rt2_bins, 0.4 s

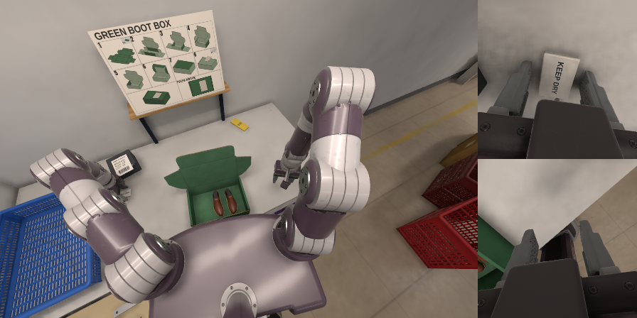R 300 -265 146, 0 0 -100, -35 -94 0, 54. L 443 486 12, -1 -1 -100, -99 -12 1, 62. Base. Head -11 57. Camera 11 -13 839, 53 -11 -84, -20 -98 0

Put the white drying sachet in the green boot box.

0 128 128 128 128 128 128 110 128 128 128 128 128 128 232 128 128 128 128 128
